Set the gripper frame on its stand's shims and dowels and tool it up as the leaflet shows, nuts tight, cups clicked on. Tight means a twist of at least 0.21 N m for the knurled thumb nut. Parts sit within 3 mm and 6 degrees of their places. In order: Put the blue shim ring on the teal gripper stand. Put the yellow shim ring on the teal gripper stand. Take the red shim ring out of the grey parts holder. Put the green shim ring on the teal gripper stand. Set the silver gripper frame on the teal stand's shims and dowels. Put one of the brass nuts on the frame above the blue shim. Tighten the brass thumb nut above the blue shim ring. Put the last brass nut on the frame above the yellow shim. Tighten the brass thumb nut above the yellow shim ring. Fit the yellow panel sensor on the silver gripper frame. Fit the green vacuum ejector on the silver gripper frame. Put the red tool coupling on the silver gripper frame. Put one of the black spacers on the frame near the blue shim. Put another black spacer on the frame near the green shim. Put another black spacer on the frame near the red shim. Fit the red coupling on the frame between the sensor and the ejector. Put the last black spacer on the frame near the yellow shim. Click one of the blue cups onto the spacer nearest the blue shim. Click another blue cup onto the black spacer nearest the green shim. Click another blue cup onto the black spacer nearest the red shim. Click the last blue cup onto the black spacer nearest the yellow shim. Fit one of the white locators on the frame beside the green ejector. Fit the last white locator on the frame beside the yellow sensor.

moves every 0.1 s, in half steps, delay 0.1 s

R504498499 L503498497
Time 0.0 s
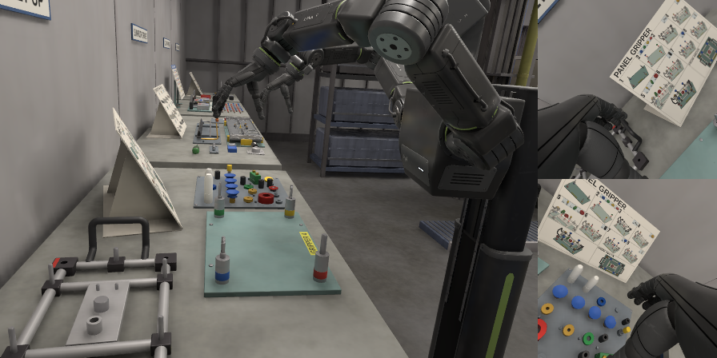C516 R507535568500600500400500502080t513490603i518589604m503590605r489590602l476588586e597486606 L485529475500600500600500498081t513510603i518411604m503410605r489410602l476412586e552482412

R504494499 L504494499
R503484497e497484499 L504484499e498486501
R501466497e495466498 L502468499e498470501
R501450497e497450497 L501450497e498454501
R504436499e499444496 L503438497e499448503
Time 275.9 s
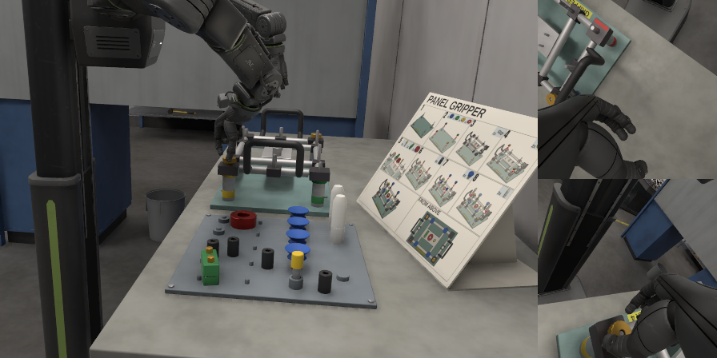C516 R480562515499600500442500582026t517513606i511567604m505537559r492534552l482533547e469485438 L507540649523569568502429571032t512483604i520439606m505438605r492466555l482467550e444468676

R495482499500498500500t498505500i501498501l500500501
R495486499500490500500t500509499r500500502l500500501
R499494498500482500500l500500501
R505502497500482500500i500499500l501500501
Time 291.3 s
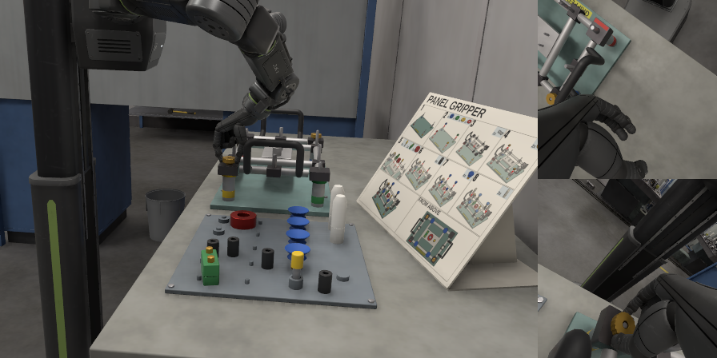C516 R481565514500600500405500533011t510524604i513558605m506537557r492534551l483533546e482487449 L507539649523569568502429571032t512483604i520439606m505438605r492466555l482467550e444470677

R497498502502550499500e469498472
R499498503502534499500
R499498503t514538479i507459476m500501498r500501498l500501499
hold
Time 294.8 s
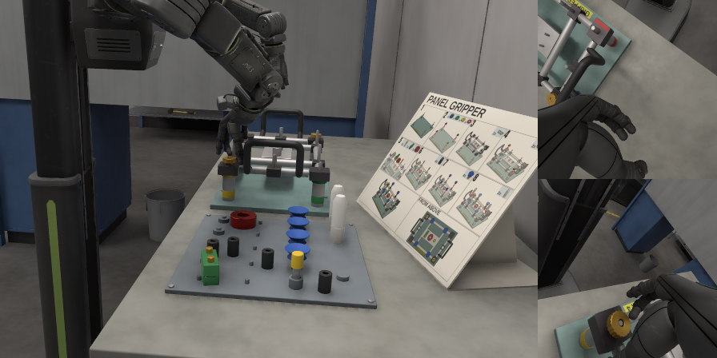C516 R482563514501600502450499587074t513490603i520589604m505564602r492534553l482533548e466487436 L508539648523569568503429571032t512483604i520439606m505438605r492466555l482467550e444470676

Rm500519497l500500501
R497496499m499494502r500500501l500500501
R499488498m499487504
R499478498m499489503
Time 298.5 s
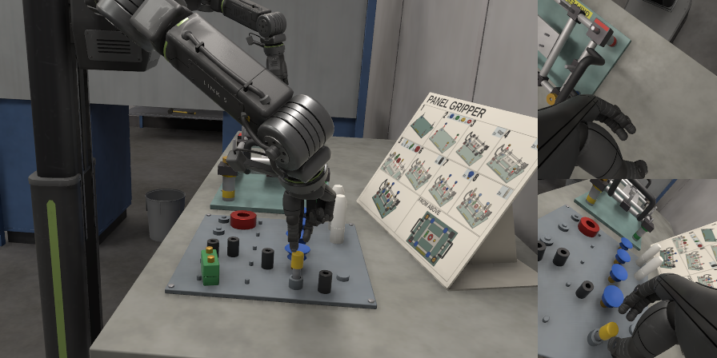C516 R515570418500600500532500595028t513519604i520560606m505559605r492534556l482533550e456492431 L507539648523569568502429571032t512483604i520439606m505438605r492466555l482467550e444470676

R499524503
R499528503
R499528503e509526511
R497526502t500503500i500496500m500497500
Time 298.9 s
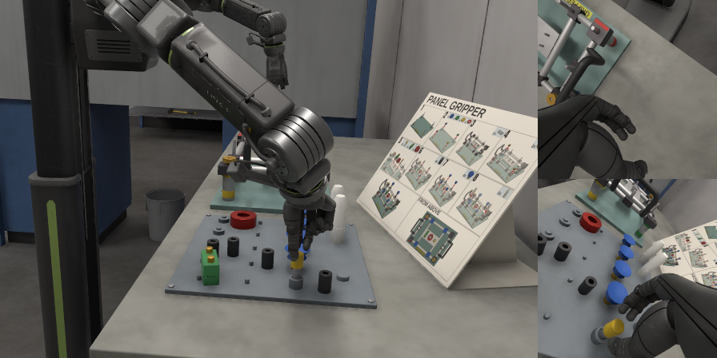C516 R515574419500600501532499595028t513519604i520560606m505559605r492534556l482533550e458494432 L507539648523569568502429571032t512483604i520439606m505438605r492466555l482467550e444470676

R496518500t500505500i500494500m500495500
Ri500494500m500495500
R499502503t500504500i500493500m500495500
Rt500504500i500494500m500495500
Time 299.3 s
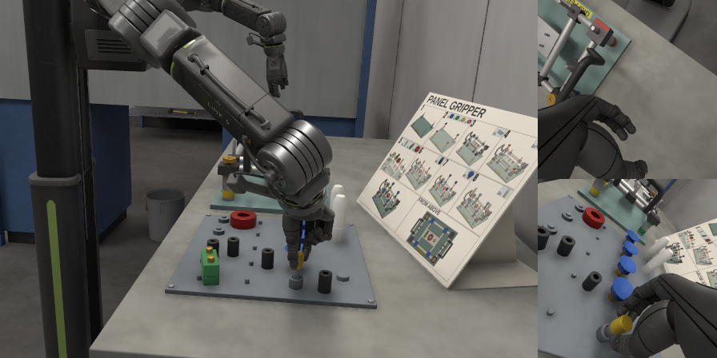C516 R515578419500600501532499595018t513523604i520554606m505555605r492534556l482533550e459497433 L507539648523569568502429571032t512483604i520439606m505438605r492466555l482467550e444470676

Rt500504500i500493500m500495500
Rt500499500i500498499m500494500
Rt500502500i500497499m500499500
Rt500507498i499496498m500498498r500500499l500500499
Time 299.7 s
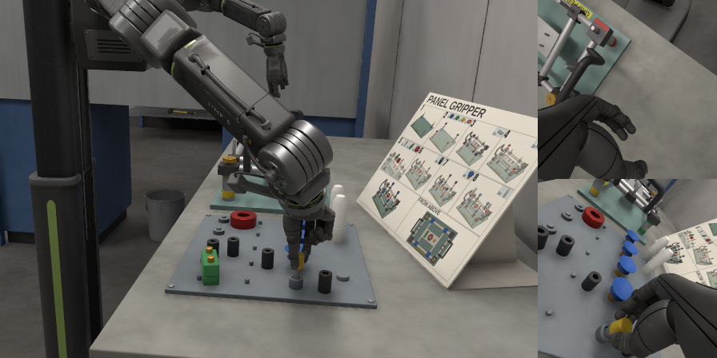C516 R515578419500600500532500595014t513523605i520549606m505549606r492534556l482533550e459497433 L507539649523569568502429571032t512483604i520439606m505438605r492466555l482467550e444470676

Rt501513497i499495499m500498498r500500497l500500498
R497498502t501510497
Rm500496499l501500498
Rt501508498i499494498r500500498l501500498
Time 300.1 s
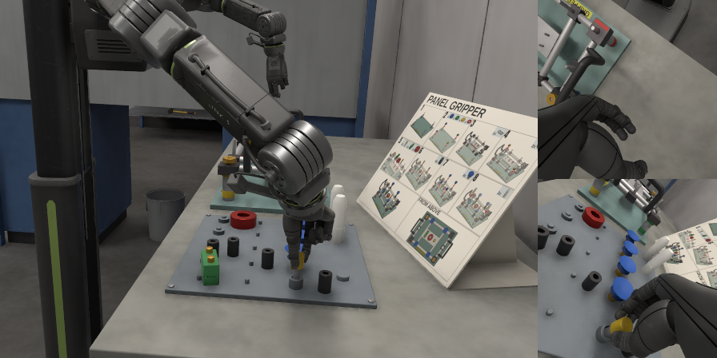C516 R515578419500600500532500595011t513526604i520550606m505551605r492534553l482533548e459497433 L507539648523569568502429571032t512483604i520439606m505438605r492466555l482467550e444470676

R498498504m500495498r500500498
Rr500500498l500500498
Rt501509497r500500498l500500498
Rt501510497r500500498
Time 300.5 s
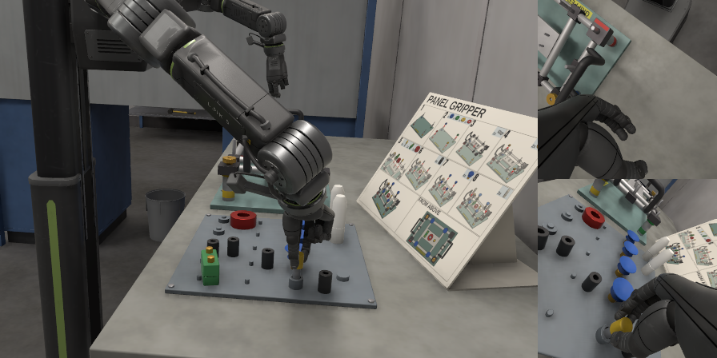C516 R515578419500600500532500595011t512525605i520549606m506550605r492534551l483533546e459497433 L507539648523569568502429571032t512483604i520439606m505438605r492466555l482467550e444470676

R498492501r500500498l500500498
R497484502r500501498l500501498
R497468502
R496454505t502511497
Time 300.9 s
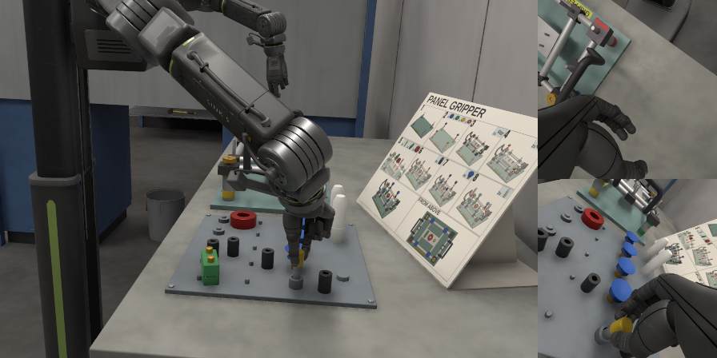C516 R515576419500600500532500595011t513525604i520549606m506550605r492534549l482534544e458496433 L507539648523569568502429571032t512483604i520439606m505438605r492466555l482467550e444470676

R496438514i499494498r499501499l500501499
R496428533
R496420556
R494416580t501512497m499495498r500501499
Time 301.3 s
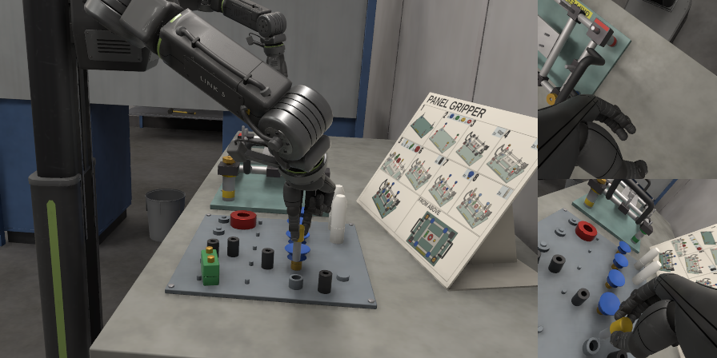C516 R514564424500600500532500595011t513526604i521549606m506550605r491535548l482535543e449489428 L507539648523569568502429571032t512483604i520439606m505438605r492466555l482467550e444470676

R492418600
R492422612
R492430616
R492438621
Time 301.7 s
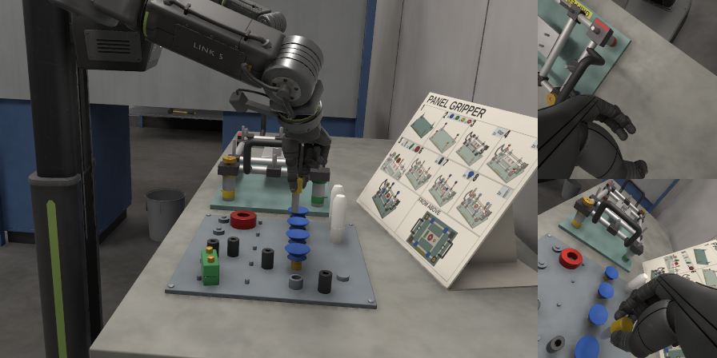C516 R514552439500600499532501595011t513526604i521549606m505550605r492536547l482535543e441485426 L507539649523569568502429571032t512483604i520439606m505438605r492466555l482467550e444470676

R491444623
R491448626
R490450629
R490454629
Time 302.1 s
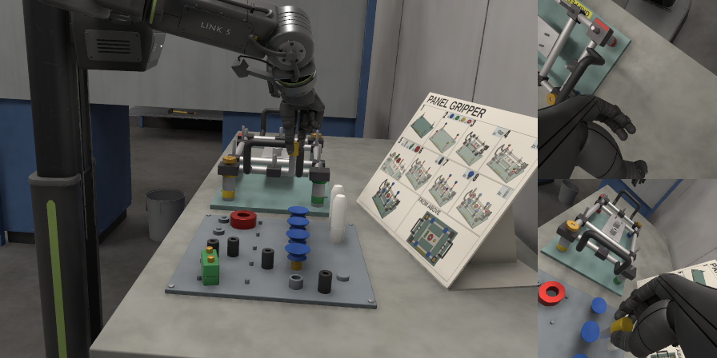C516 R512543460500600499532501595011t513526604i521549606m505550605r492536547l482535543e436483425 L507539649523569568502429571032t512483604i520439606m505438605r492466555l482467550e444470676

R491458631
R491462631
R490468633
R490472633
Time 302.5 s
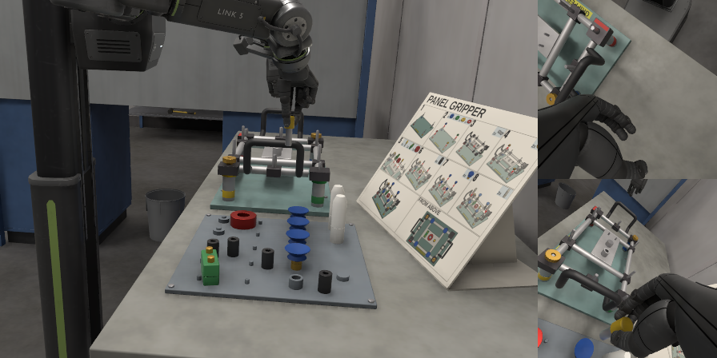C516 R511536483500600499532501595011t513526604i521549606m505550605r492536547l482535543e440483425 L507539649523569568502429571032t512483604i520439606m505438605r492466555l482467550e444470676

R490476633e574500519
R490480633e583498527
R489488634e591496537
R489496634
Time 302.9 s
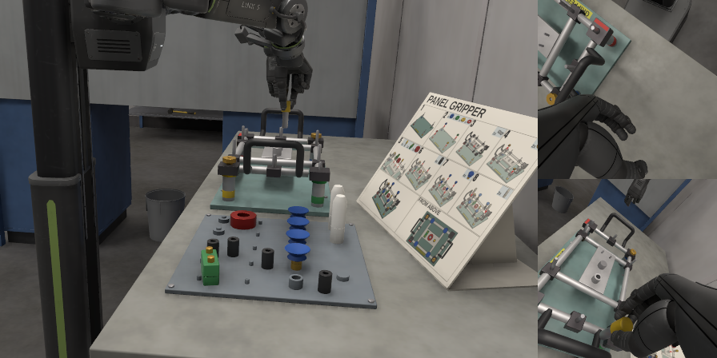C516 R510532506500600500532500595011t513526604i521549606m505550605r492536547l482535543e452483429 L507539649523569568502429571032t512483604i520439606m505438605r492466555l482467550e444470676

R489506634
R489518632
R490536622
R493552602
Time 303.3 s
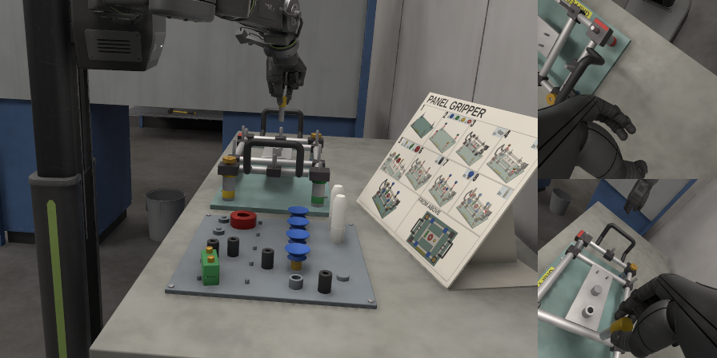C516 R508534531500600500532500595011t513526604i521549606m505550605r492536547l482535543e473485441 L507539649523569568502429571032t512483604i520439606m505438605r492466555l482467550e444470676

R494562576e559524553
R494564545
R496554521
R497540506
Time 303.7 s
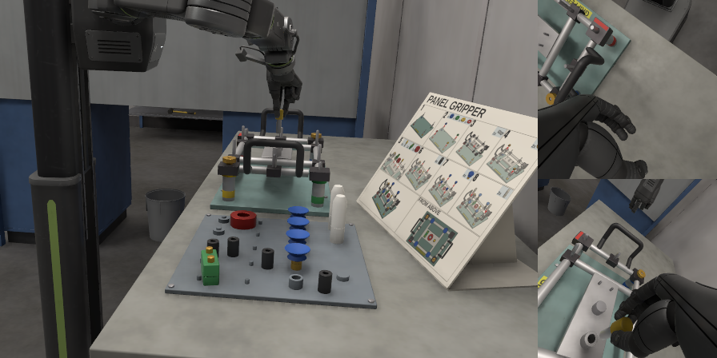C516 R508545542500600500532500595010t513526604i521549606m505550605r492536547l482535543e481489448 L507540649523569568502429571032t512483604i520439606m505438605r492466555l482467550e443470677

R497524502
hold
hold
hold
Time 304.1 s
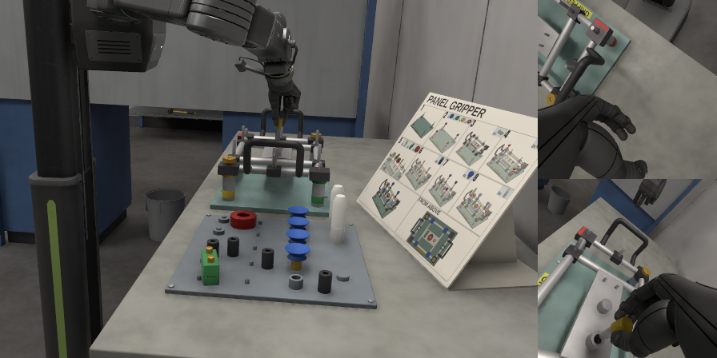C516 R508548542500600500532500595010t513526604i521549606m505550605r492536547l482535543e481490449 L507539649523569568502429571032t512483604i520439606m505438605r492466555l482467550e443470677

R499498498
hold
R499502498
R498508497497500499500
R496516498
R496518498
